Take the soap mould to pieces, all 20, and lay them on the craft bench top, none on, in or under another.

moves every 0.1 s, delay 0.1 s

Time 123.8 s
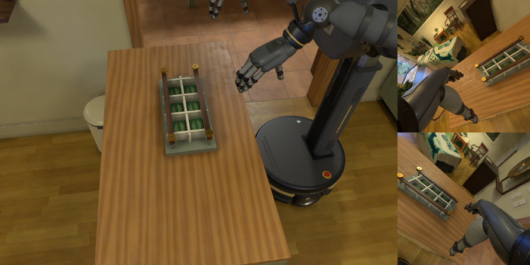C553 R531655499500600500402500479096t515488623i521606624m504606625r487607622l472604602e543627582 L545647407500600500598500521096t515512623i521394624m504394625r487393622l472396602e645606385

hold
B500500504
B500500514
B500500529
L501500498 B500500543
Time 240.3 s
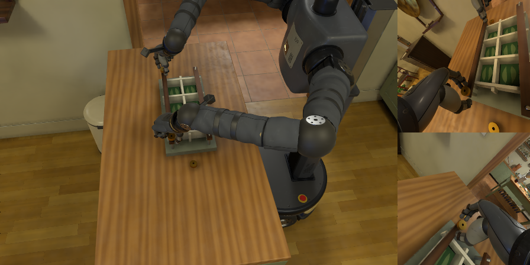C553 R469707487500600500460500592033t516523624i524571626m506571625r490540566l478539559e516641535 L482707404500600500570499429033t515478624i524429625m506429625r490459566l479460559e568641354

R500500500500541500500e498522472 L500501501500543500500e474510512
R500501501500545499500e501519469 L500501500500547500500e467497521
R500502502500538499500e505506470 L499499501500541501500e468491524
R499500501500529500500e507498473 L500499502500532501500e474490523
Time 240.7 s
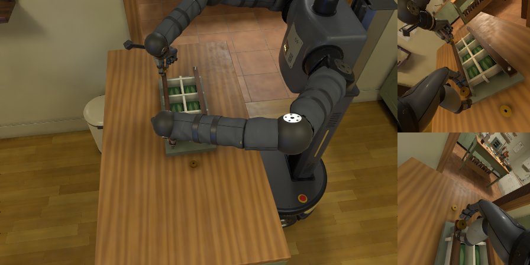C553 R469707487501600500522500598033t516523624i524571626m506571625r490540566l478539559e516648522 L481707404500600500513500401033t515478624i524429625m506429625r490460566l478461560e557645359

R500498501500526500500e508498474 L501499501500528500500e477492523
R501498500500524500500e508500474 L501499500500525500500e478492523
R500499499500514501500 L500501500500515500500
R499499500 L499500500
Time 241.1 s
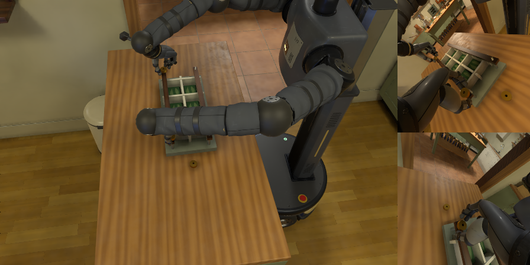C553 R469707487500600500554500584033t516523624i524571626m506571625r490540566l478539559e519648510 L482707405500600501476501403033t515478624i524429625m506429625r490460566l478461560e547641369

hold
L501499500499500500500
hold
hold
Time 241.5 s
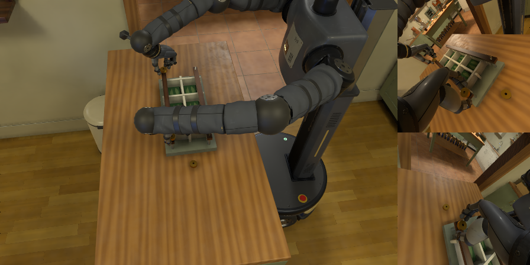C553 R469707487499600500557500582033t516523624i524571626m506571625r490540566l478539559e519648510 L482707405500600500471500404033t515478624i524429625m506429625r490460566l478461560e546641370

R500501500500499499500t499505500i500494500m500495500 L500501500500499500500t500495500i500505500m500504500
R500501500500498500500 L500500500500497500500
R500500500500495500500i500493500m500495500 L500500499500495500500t500495500i500505500m500504500
R500499500500492500500t500504500i500493500m500495500 L501499500500492500500t500495500i500505500m500504500
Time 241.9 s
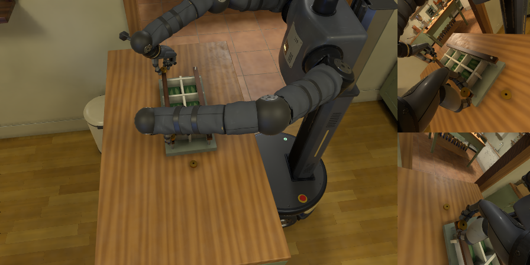C553 R469707487500600500555500584024t515527624i524566626m506567625r490540566l478539559e519648510 L481707404500600500475500403025t515474624i524434625m506433625r490460566l478461560e546641370

R501500500500486500500t500504500i500494500m500495500e497493511 L501500500500486500500t500495500i500505500m500504500
R501500500500479500500t500502500i500498499m500499500e496491518 L500500500500479500500t500498500i500505500m500504500
R500501500500466500500t500505499i499497499m500499499e494491528 L500500499500465500500t500497499i500501499m500501499
R500501500500454500500t500510497i499495498m500497498r500500497l501500498e493491538 L500500499500452500500t501492498i499503499m500503499r500500498l501499498
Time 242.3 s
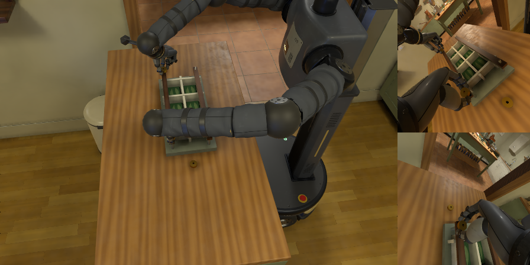C553 R469707487500600500530500595020t515528625i524562626m506564626r490540566l478539559e518645514 L482707405500600500502500400020t515471625i524437626m506435625r490460566l478461560e551639366

R500499499500449500500t500514496i499493498m500495498e496487540 L500499499500446500500t502487496i498505498m500505498r500500497e534473489
R501499500500448500500r500500497l501500497 L500499501500446500500i498507498l501500497
R501499501500450500500i499493498m500494498r500500497e501485541 L500500502500448501500t501490497m499506498r500500497l501500497e512445527
R501499502500453500500l500500498 L500499501500451501500i499508498r500500497
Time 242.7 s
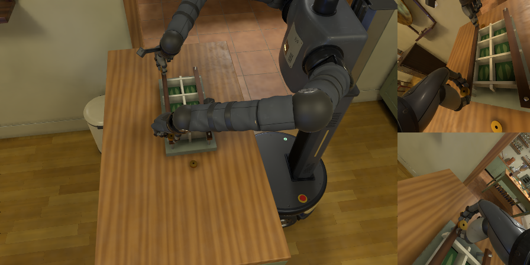C553 R469707487500600500454500589018t517530624i524561626m506564625r490540563l479540557e517639530 L482708405501600500573499432018t515469624i524436625m507435625r490460563l479461557e564627362

R501499503500465500500t498512497m500493498r500500497l500500498 L500499499499463500500t502489497i499506498r500500497l500500498e495454546
R501499503500480500500 L500499499499479500500m500505498r500500497l500500498e498482521
R500499501500488500500t496513496m500495498r500501497l500501498 L500499498500487500500e500495505
R500499501500490500500 L501499498500488500500i499507498r500499497l500499498e500498501
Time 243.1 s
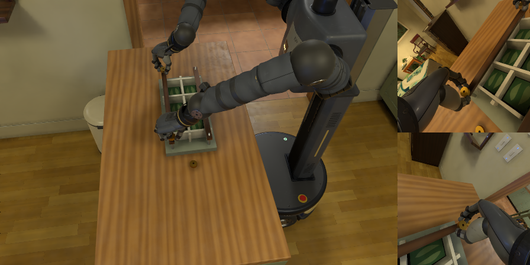C553 R469707487500600500419500559017t517529625i524560625m506563625r490540560l479540554e517636543 L482707405501600500596500473018t515469624i524436625m506436625r490460559l479460554e563609378

R501499503500490500500r500501498l500501498 L500499500500488500500e500500500
R501499503500490500500 L500499500499488500500e500500501
R500499503501490500500r500501498l500501498 L500499499499488500500t500490497r500499499l500499498e499500501
R500499503501490500500 L500499499500489500500
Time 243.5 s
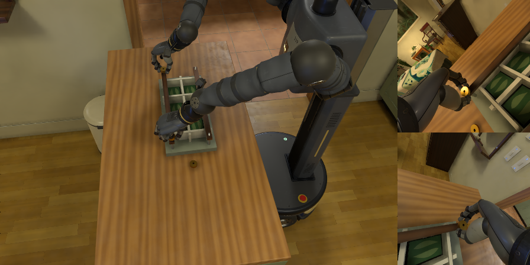C553 R469707486500600500411500545017t516529624i524560626m506563625r490541557l478541552e518635548 L482707405500600500600500490018t516469624i524436625m506436625r490459557l478459552e564609378

R500500503500490499500 L500499499500489500500e498501500
R500500503500487499500r499501499 L500499499499485500500r500499499e498506495
R500499503500473500500 L500499500500470500500e494513491
R500499503500460500500 L500499500500456500500e485520492
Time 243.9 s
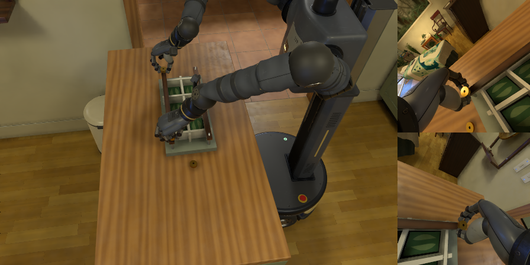C553 R469707486500600500403500524017t516529624i524560625m506563625r490542556l478542551e519635552 L482707405501600500599499513018t516470624i524436625m506436625r490458556l478459551e563609378

R500499503500454500500 L499499500499451500500e477523497
R499500503500453500500 L499499499499451500500e471525503
R499500503500457500500 L500499499500454500500e472526505
R498500503500462500500 L500500499500459500500t500487496m500502499r499499500e474526506
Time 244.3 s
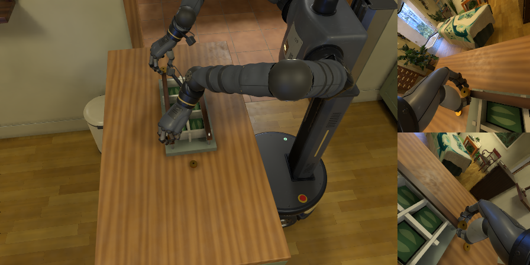C553 R470707486500600501410500457017t516530624i524560626m506564625r490543556l478542551e522638568 L481707405500600500565500576018t516471624i524437625m506437624r490458556l478459551e554619376

R497500503499466500500 L501501500500464499500e476522510
R497499503499476500500 L501501500500475499500e484514508
hold
R497500502 L501501499500498499500
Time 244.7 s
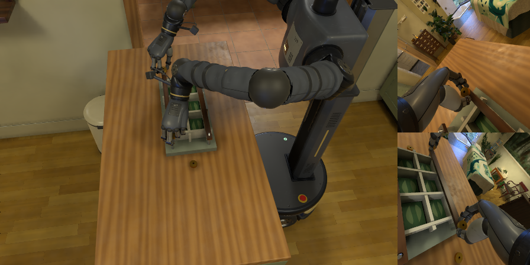C553 R470707487499600500436500423018t516529624i524561626m506564625r490543556l478542551e523644574 L482707405500600500526500597018t515470624i524437625m506437624r490457556l478459551e544628379

hold
Rt496511497i499495498m500495498 Lt500489497i499505498
R497500502500502499500t498505499i499498499m500498499 L500501499500502499500t500495499i499502500m500501500
R497500502500505499500t500499500i500501500m500501500 L500500499500504499500t500501500i500499500m500499500
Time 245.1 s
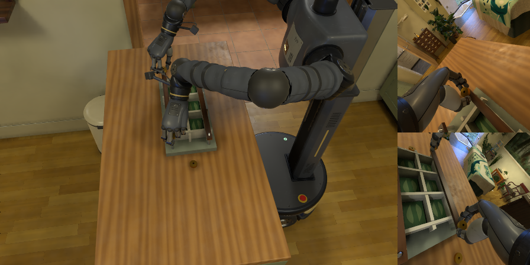C553 R470707487500600500436500423018t516529624i525561625m506564625r490543556l478542551e523644574 L482707405500600500525500597018t515470624i524437625m506437624r489457556l478459551e544628380

R497500502500514500500t500498500i500502500m500502500 L500501499500513500500t500502500i500498500m500498500
R498500502501525500500t500497500i500503500m500503500 L500501499500525500500t500502500i500497500m500496500
R500500501501534499500t499497500i500503500m500504500e497489487 L501501499501535500500t500503500i500496500m500495500
R501500499500541500500t499495500i499508500m500505500r500498502l500499501 L501500500501542500500t500504500i500495500r500501502l500501501
